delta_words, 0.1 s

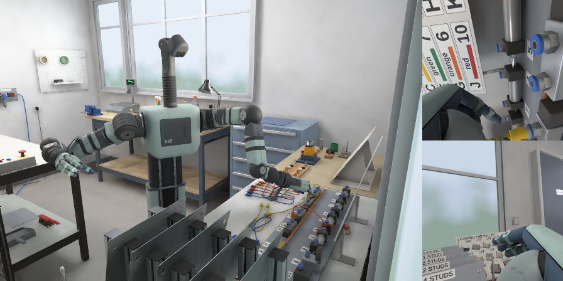R -390 310 852, 89 41 -22, -1 -45 -89, 81, tips 13 -10 103, 18 89 104, 3 90 105, -11 90 102. L 409 541 1174, 51 63 59, -83 20 52, 10, tips 9 -24 104, 13 -55 106, 6 -37 54, -8 -36 48. Base. Camera 632, 0 25 97, 100 1 0

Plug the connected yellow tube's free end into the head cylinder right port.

R left 1 down 1 tipaway 0 L left 9 up 22 near 10 tipleft 5 open 7t503505500i499495499m500501506r500502506 B500500500
